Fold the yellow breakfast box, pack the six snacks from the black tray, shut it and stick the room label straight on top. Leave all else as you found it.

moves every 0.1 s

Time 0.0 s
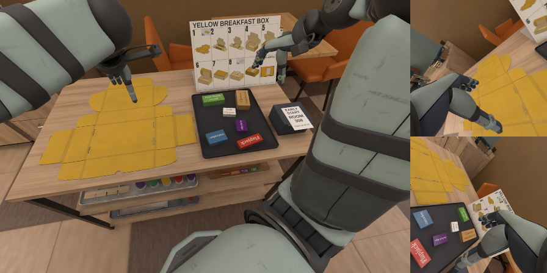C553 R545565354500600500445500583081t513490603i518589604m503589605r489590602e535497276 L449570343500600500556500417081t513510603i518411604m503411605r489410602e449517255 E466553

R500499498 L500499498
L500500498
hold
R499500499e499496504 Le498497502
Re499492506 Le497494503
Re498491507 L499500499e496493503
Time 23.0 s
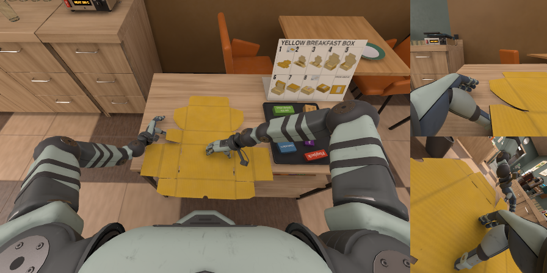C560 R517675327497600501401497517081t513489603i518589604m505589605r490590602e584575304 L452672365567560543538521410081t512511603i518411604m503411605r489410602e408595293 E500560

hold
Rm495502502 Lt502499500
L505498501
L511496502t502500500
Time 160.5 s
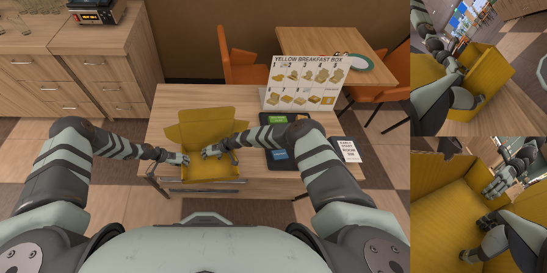C560 R510697332499600501400499505061t513501604i518576605m504574605r489577602e568593305 L472693321516599501402516490010t514457602i518435605m503434604r490433602e420587302 E500560

hold
Lt506464473r500501500
L504497501501500495500t506464472i500517496r500498501
L504496501501500492500
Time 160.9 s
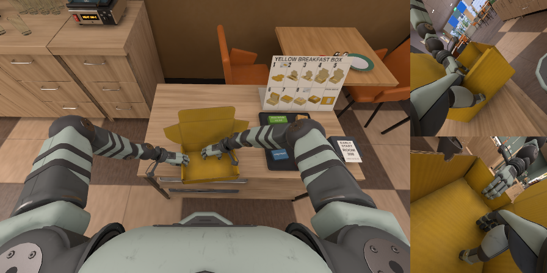C560 R510697332499600501400499505061t513501604i518576605m504574605r489577602e568593305 L471692321516599501402516489007t513456603i518437605m503436604r490434602e420586302 E500560

L503496501501500491500
L503496501m500502499r500502499
L504498501500501501500e501498501
L505500501499501509500e509490507
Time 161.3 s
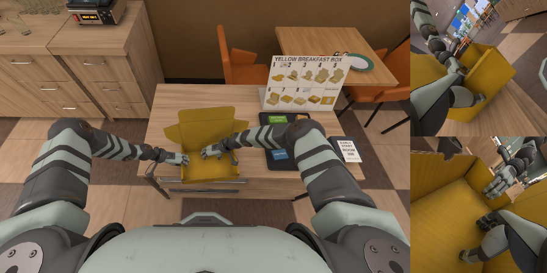C560 R510696332499600501400499505061t513501604i518576605m504574605r489577602e568593305 L472692321516599501402516489007t514457603i518438605m503436604r490435602e419586302 E500560

L506503501499500512500t506462470m500502500
L507504501499500512500t506464471r500499501
L507504500499501507500t506466472i499518495m500505499
L506504500499501501500
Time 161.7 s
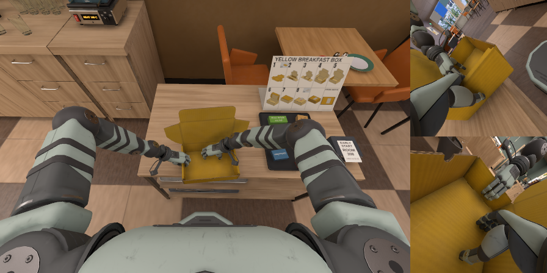C560 R511697333499600502400499505061t513501604i518575605m504574605r489577602e568593305 L472692322500600500401500490004t514454602i518439604m503437604r490434602e425581306 E500560

L504502500500500495500
L503500500501500490500t506467473
L503499500501500489500
L503497500501500490500
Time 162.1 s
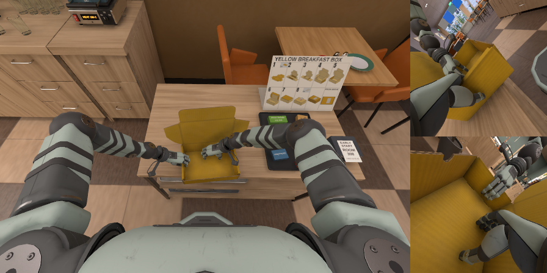C560 R510696333499600501400499505061t513501604i518575605m504574605r489577602e568593305 L472693321511599500401510490004t514454602i518439604m503437604r490434602e421585303 E500560

L503497500501500493500
hold
Lt506465472i499515497m500502500
hold
hold
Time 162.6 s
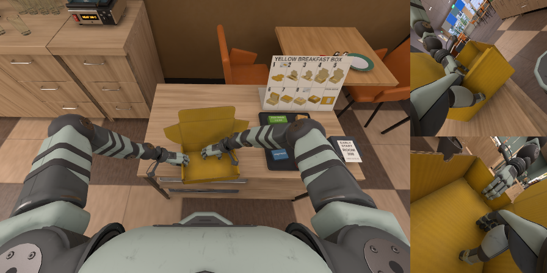C560 R510696332499600501400499505061t513501604i518575605m504574605r489577602e568593305 L471692321513599501401513489004t514455603i517439605m503438604r490434602e420585302 E500560

L503499500500501502500t506464471i500515496
L504501500501500508500
L504502500505500508500
L504502499510500505500t506467472i499517495
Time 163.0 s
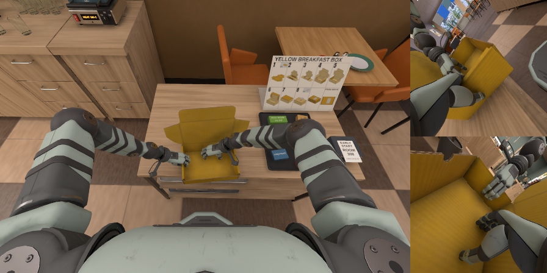C560 R511697333499600502400499505061t513501604i518575605m504574605r489577602e568593305 L471693321502600504401502489004t514453602i518438605m503436604r490434602e424581305 E500560

L504502499515500503500t506468473i499518495m500505498
L504502499517499501500
L504502500517499500500
L504501500517500500500
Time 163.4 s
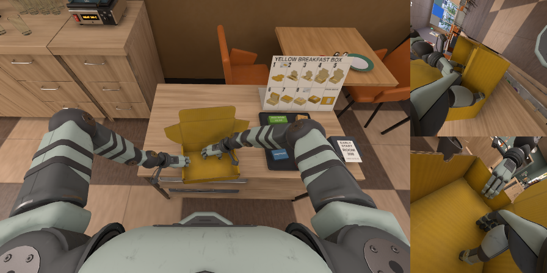C560 R511697333499600502400499505061t513501604i518575605m504574605r489577602e568593305 L472692321499596527401502489004t514453602i518438605m503436604r490434602e422583304 E500560

L504501500517500501500
L504502500517500501500e495518493
L504502499518500500500
L504503498517500500500
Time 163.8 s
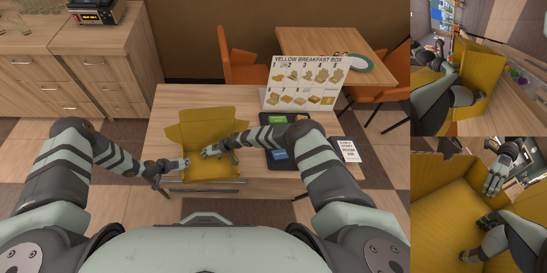C560 R511697333499600501400499505061t513501604i518575605m504574605r489577602e568593305 L472692322499588548401505489004t518454602i519439605m503437603r490434602e420588302 E500560

L503507498512500501500
L503511497
L503514497
L503517497506502502500
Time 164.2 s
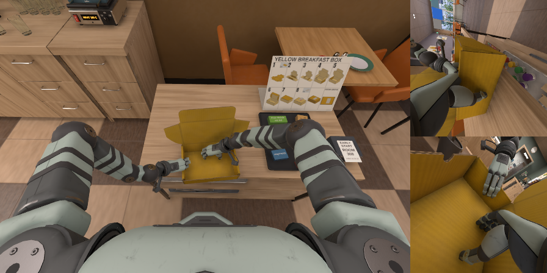C560 R511697333499600502400499505061t513501604i518575605m504574605r489577602e568594305 L472692322499585553401506487004t519455603i519439605m503437603r490434602e419590301 E500560

L503517497
hold
hold
Lt500480488i499508498m500502500
L502517498t501500500i501500500m501500500
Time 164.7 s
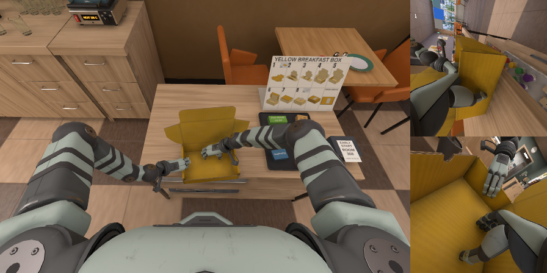C560 R511697333499600502400499505061t512501604i518575605m504574605r489577602e568594306 L472692323500585552401507487005t519456603i518440605m503438603r490434602e419591302 E500560

L501517498t500500499i500499500m500499500r500499500
Lt500499499
Lr500501500
L497516497m500501500r500502500
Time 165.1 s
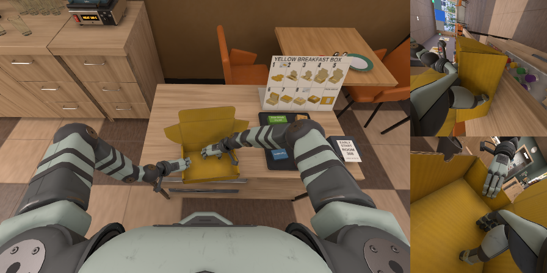C560 R510697333499600502400499505061t512501604i518575605m504574605r489577602e568594306 L473692323501584554401509488011t519462604i518439605m503437603r490434602e419592301 E500560

Lt500494498i500501500m500502500r500503500
Lt500493498i500502500m500503500r500503500
Lt500492497i500503500m500503500r500503500
Lt500491497i500503500m500503500r500503500
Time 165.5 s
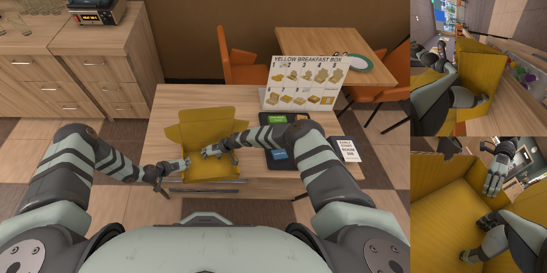C560 R510697333499600502400499505061t512501604i518575605m504574605r489577602e568594306 L472692323501584554401508488008t519461604i518441605m503440603r490438602e419592301 E500560

Lt494499500i499499501m500498502
L497517497t494501500m500501502r500504500
Lt495492497i499503500m500500501r500505500
Lt500475486i499514496m500506498
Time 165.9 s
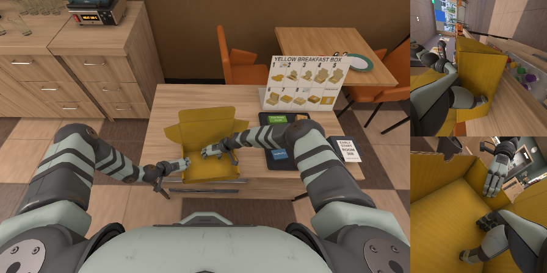C560 R510697333499600502400499505061t512501604i518575605m504574605r489577602e568594306 L473692323501584554401509489008t514462605i517442605m503440605r490441603e419592301 E500560

Lt504462474i499522492m500510496r500507498
Lt506460469i500522491m500510496r500508497
Lt506459470i500522490m500510496
hold
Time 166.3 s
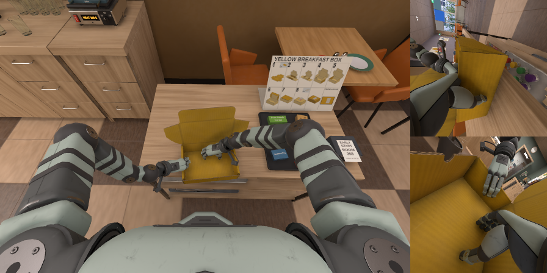C560 R510697333499600502400499505061t512501604i518575605m504574605r489577602e568594306 L473692323501584554401508489004t514460604i517445604m503443604r490442602e419592301 E500560

hold
Li501522491
hold
hold
R507491496t501515500i500493500m500495500r500491500 L498512498504501503500
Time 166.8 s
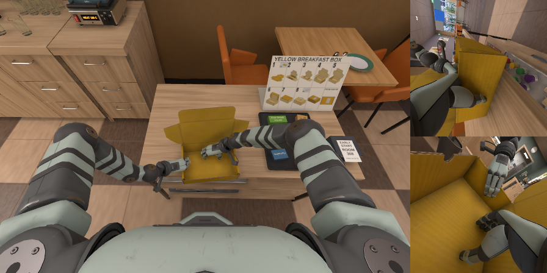C560 R510697333499600502400499505061t512501604i518575605m504574605r489577602e568594306 L473692323501585553401508489004t513460604i513445604m503443604r489442602e419591301 E500560

R511470495t502532497i500484499m500490499 L498508499503500502500
R511453499t503544488i499475496m500484497 L499504500503499502500
R513451496t504542481i499473492m500481496r500494500e525458501 L500500500503499501500
R520459492504498500500t499487503i500504501m500502501r500498500e531465494 L500499500
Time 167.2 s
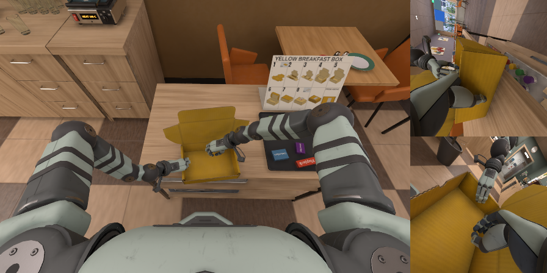C560 R515680330500600501400500505000t515544595i517551602m504558603r490567602e577577306 L473691321501586551401508489003t513459604i514444604m502443604r489442602e419590300 E500560

R527469488508496501500i501511503m500504502r500496500e532470490
R533482484512494501500t498476509i501508503m500503503r500494500e532479487 L500501498502500501500r501505499
R535492483515493500500t499489502i500503501m500500501r500496500e532489484
R535499482516493500500i500501500e534497480
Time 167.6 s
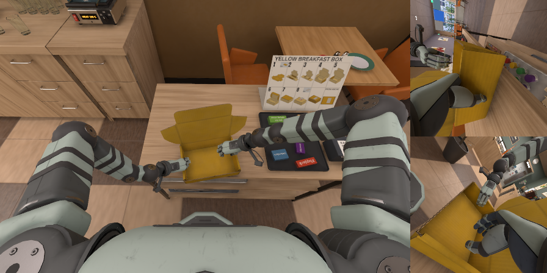C560 R529671325499598518400499497029t513519605i518561605m504561605r490562602e592567300 L473691322500585553401508489003t513459604i513444605m502443604r489443602e419590300 E500560

R531502484516494501500
R520510488516496501500
R508516492517498501500
R502521495518500501500
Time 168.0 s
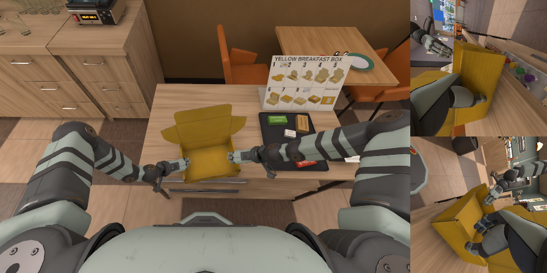C560 R537674321495591542400499490031t513518604i518561605m504562605r490562602e602572293 L472691322500585553401507489003t513459604i513444605m502443604r489443602e419590300 E500560

R500523498517500501500
R500524504511500501500
R499525510506500501500
R498524515
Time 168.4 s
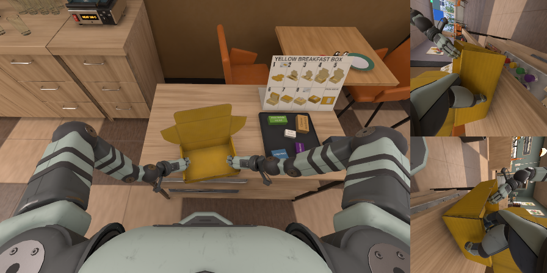C560 R537684323494582557400500490031t513518604i518561605m504562605r490562602e600585292 L472691322500585553401507489003t514459604i513444605m502443604r489443602e419590300 E500560

R497522515
R498513509
hold
R500500499
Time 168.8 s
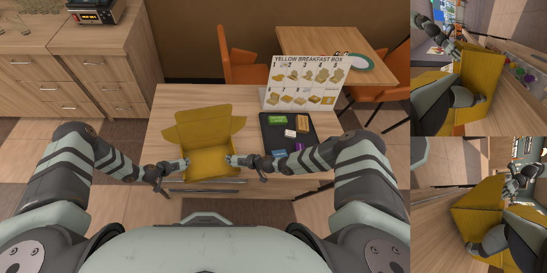C560 R537691328494582557400499490031t513518604i518561605m504562605r490562602e596590293 L473691321500585553401507489003t514459604i513444605m502443604r489443602e419590300 E500560

Lt506460470i503524490
hold
hold
hold
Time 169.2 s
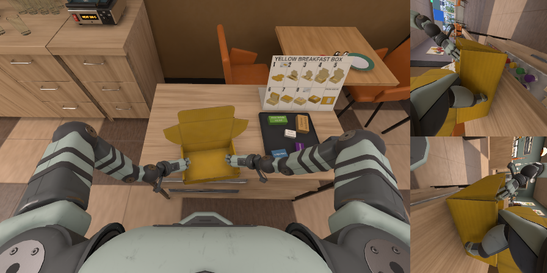C560 R537691328494582557400499490031t513518604i518561605m504562605r490562602e596590293 L473691321500585553401507489003t516460604i524445605m503443604r490443602e419590300 E500560

R499499499
L499501499500500500500
Li492524489m501509497r500506498
hold
hold
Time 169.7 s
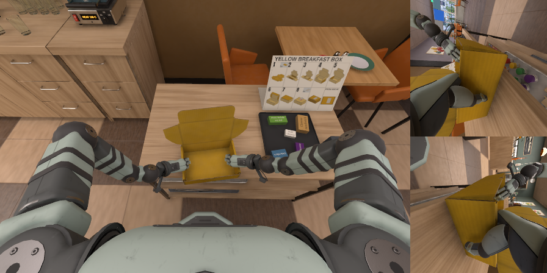C560 R537690328494582557400499490031t513518604i518561605m504562605r490562602e596590293 L473691321500585552401508488003t515459604i520444605m504443604r490442602e419591300 E500560

Rt500503500i500497500m500497500r500496500
Rt500504500i500496500m500495500r500495500
Rt500504500i500496500m500495500r500495500
Rt500504500i500496500m500495500r500495500
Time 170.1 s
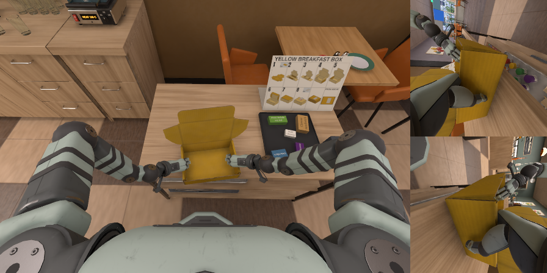C560 R537691328494582557400499490023t513522604i518557605m504557605r490557602e596590293 L473692321500585552401507489003t515459604i520444605m504443604r490442602e419590300 E500560

Rt500503500i500496500m500495500r500495500
Rt500503500i500496500m500495500r500495500
Rt500503500i500496500m500495500r500495500
Rt500504500i500496500m500495500r500495500
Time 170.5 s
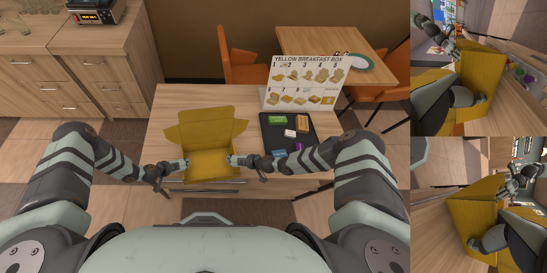C560 R537691328494582557400499490015t513525604i518553605m504552605r490551602e596590293 L473692321500585552401507489003t515459604i520444605m504443604r490442602e419590300 E500560

Rt500504500i500496500m500495500r500495500 Li497526488m500510496r501507498
Rt500499500i500495500m500495500r500495500
Ri500495500m500495500r500494500
Ri500495500m500499500r500499500 Lt506460470i500524489m501510496
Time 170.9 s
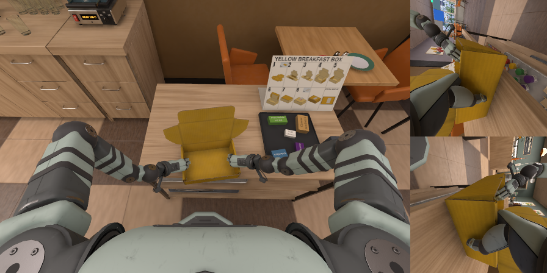C560 R536690328494582557400499490009t513524605i518547605m504546606r489545603e596590294 L473692321500585552401507489003t514459604i516444605m503443604r490442602e419590300 E500560

Ri500495500
Rt501509498i500495498m500497498r500497499 Li501523490
R499500504500502500500t503526491i499487494m500491496r501495498 L497500508502501500500i504521492
R496500511500504500500t505538479i498480488m501487493r501493497 L494500521502503500500
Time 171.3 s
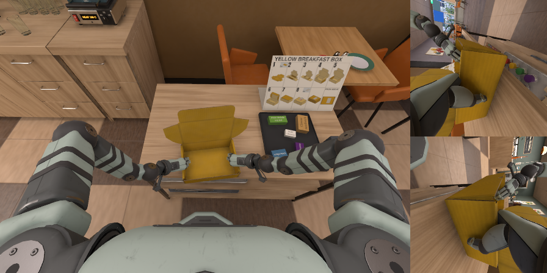C560 R536691329495582558400499492004t513527604i518544605m503545605r489545603e595590294 L472691324501585552401507490003t515459604i517444605m504443604r490442602e419590301 E500560

R494500517500505500500t506541474i498478486m501486492r501492496e494503503 L491500531501505500500i502522491
R492499519500506500500t507541474i498477486m503485492r501492496e493504503 L489501534501506500500i499525488r500506498
R492499519500506500500m503485492 L490501533501506499500
R493499518500506500500i498476486 L490500531501505499500i503522491
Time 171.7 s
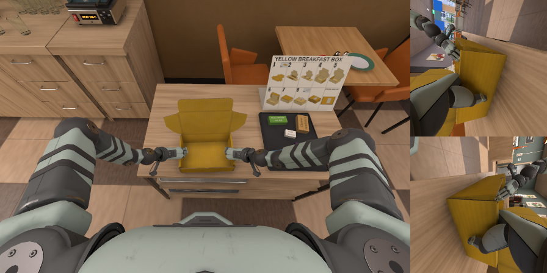C560 R533691337500582558400500500003t513528604i517543605m503544605r489545602e592591295 L469692338506586551400508499003t514459604i515444605m504443604r490442602e421588301 E500560

R495500514500505500500 L492500524502504500500
R498500506 L495500512i501524489
R500499501501502500500 L498501502501500500500i498526488
R501499499 Li500525489
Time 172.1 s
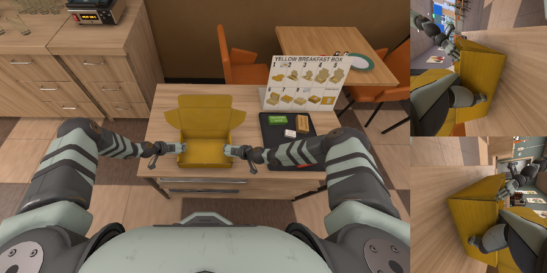C560 R532691340502582558400500504003t513528604i518543605m504544605r489545602e590592296 L468692343507586551400507502003t515459604i516444605m504443604r490442602e422589302 E500560

Li502523490
R501500499500500500500 Li500525489
Li501524490
L498500499i504522491
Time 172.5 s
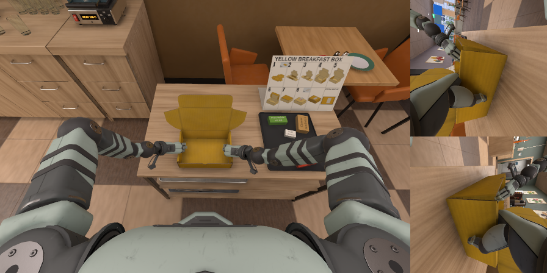C560 R532691340502582558400500503003t513528604i518543605m504544605r489545602e590592296 L468692343507585551400507502003t515459604i518444605m504443604r490442602e422589302 E500560

Li501524489
L498501498i498526488
Li500525489 B499497503
R501499499 Li501524490 B499488512
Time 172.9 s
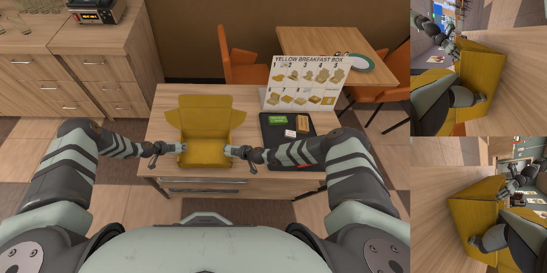C560 R532691340502582558400500503003t513528604i518543605m504544605r489545602e590592296 L468692343507585552400507502003t515459604i516444605m504443604r490442602e423589302 E500560

B498475523
Li498526488 B497462534
Lt504460470i492528486 B496452544
B496446550
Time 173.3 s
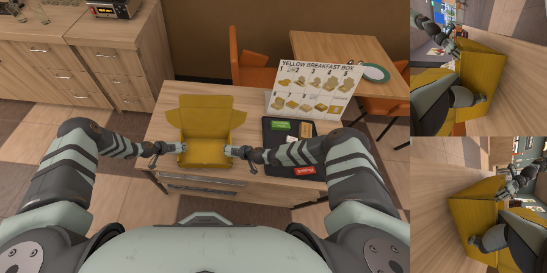C560 R532691340502582558400500503003t513528604i518544605m504544605r489545602e589592295 L468691343507585552400507502003t514459604i518444605m504443604r490442602e422589304 E500560

Li498526488r501507498 B496442553
Lt507461470i500524489 B497441554
B497444552
Li502523490 B497451546
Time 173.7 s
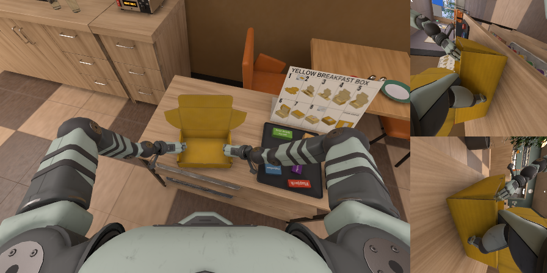C560 R531691340501582558400499503003t513528604i518544605m504544605r489545602e588592295 L467691343507586551400507502003t513459604i514444605m504443604r491442602e420589304 E500560

B497460538
B497471528
Li496527487r500506499 B498484515
hold
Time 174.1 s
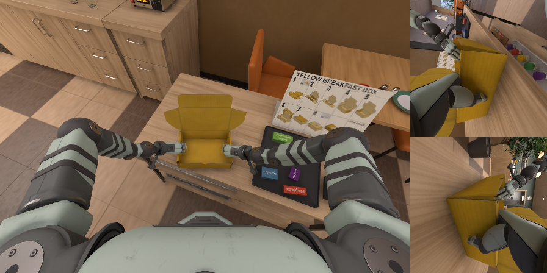C560 R531691340501582558400499503003t513528604i518544605m504544605r489545602e588592296 L466691343507585552400507502003t515459604i519444605m504443604r491442602e420589302 E500560

hold
Li498526488
hold
hold
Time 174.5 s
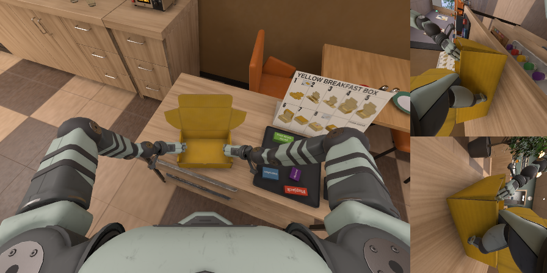C560 R532691340502582558400500503003t513528604i518544605m504544605r489545602e590592296 L468692343507585551400507502003t515459604i518444605m504443604r491442602e423589302 E500560

R501499499500500500500t504535481i498481490m500487493r501493497 L501499499500500500500t505467478i498522491m500508497
Rt501514495i499492497m500495498r501497499 Lt501486494i499508498m500503499r500502500
Rt500499500i499500500m499500500r500501500 Lt501500500i501500500m500499500r500499500
Ri500501500m499501500 Lt501500500i502499500
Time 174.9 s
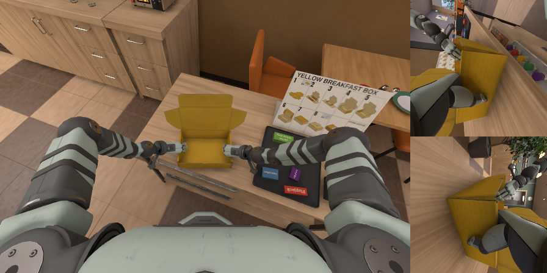C560 R532691340502582558400500503006t513526604i517545605m504545606r489546603e590591296 L468691343507586551400507502007t515461605i518442605m504441604r491441603e422588302 E500560

Rr500501500 Lt500500499r500499500
Rt500500499i500501499m500501499r500501500 Lt500500499i500499500m500499500r500499500
Rt500498499i500502499m500502499r500503500 Lt500502499i500498500m500498500r500497500
Rt500495499i500508499m500508499r500508499 Lt500509499i500494500m500493500r500494500
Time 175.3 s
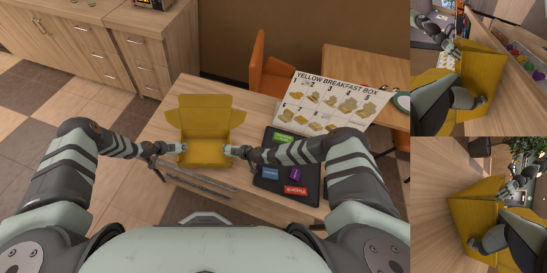C560 R532691340502582558400500503010t513525603i518547605m504548605r489548603e590591296 L468691343507586551400507502011t515463604i518440605m504439604r491438603e422588302 E500560

Rt500493500i500512499m500513499r500508499 Lt499515500i500491500m500492501r499494500
Rt500494501i500511500m500511500r500510500 Lt498516500i500495500r499497500
Rt500498501i500506501m499506500 Li500499500m499498500r499500500
Rm499501501 Lt499506500i499502500m499501500r499502500
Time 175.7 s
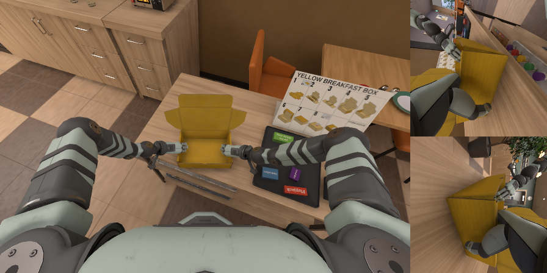C560 R532691340502582558400500503028t513519604i518559605m503559605r489559602e590591296 L468691343507586551400507502033t513479604i518434605m504432605r490434603e422588302 E500560

Li499503500m499502500r500503500
Lt500501501i500503500m500503500
Li500503500m500503500r500503500
Li500503500m500503500r500503500
Li500503500m500503500r500503500
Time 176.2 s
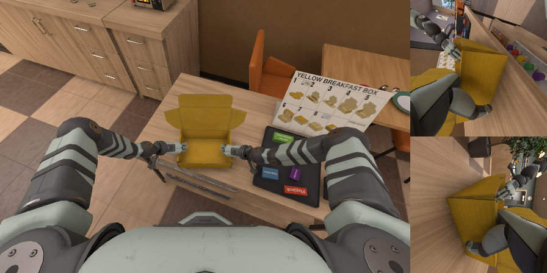C560 R532690340502582558400500503027t513519604i518559605m503559606r489560602e590591296 L468691343507586551400507502031t513480605i518438605m503436605r490438603e422588302 E500560

Li500503500m500503500
R500498498 L500498498m500503500
R499486490 L498486491m500503500
R499472480 L497471482
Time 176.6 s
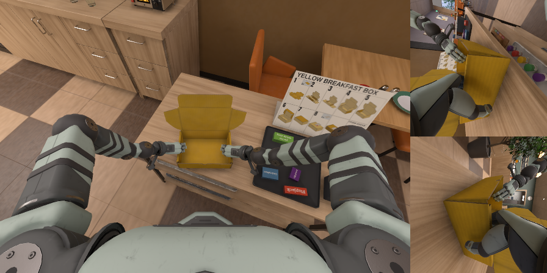C560 R532686337502582558400500503027t513519604i518559605m503559606r489560602e591589296 L467687340507586551400507502027t513480605i518441605m503440605r490440603e421586302 E500560

R499464474 L497463478
R500465474 L496463478
R504472485494499500500e514476495 L487465485496500498500
R509480497488498500500 L476468493490501497500
